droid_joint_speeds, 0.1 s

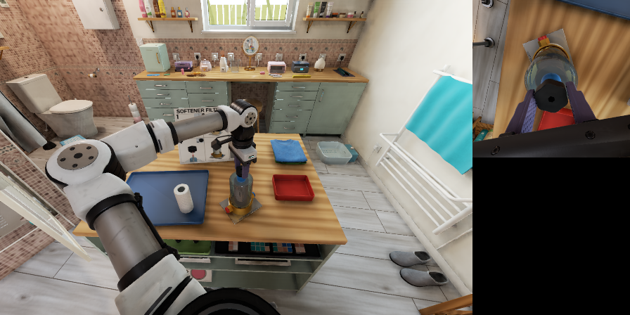R joints -47 106 87 108 74 88 6, 706 -72 215, 0 0 -100, 92 38 0, 42. Torso joints 617. Base. Head -6 40. Camera 254 -8 659, 76 -8 -64, -10 -100 0

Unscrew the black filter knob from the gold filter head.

[-0.01, 0.21, 0.13, 0.00, -0.17, -0.18, -1.93, 0.70, 0.000, 0.000, 0.000, 0.00, 0.00, 0.00]
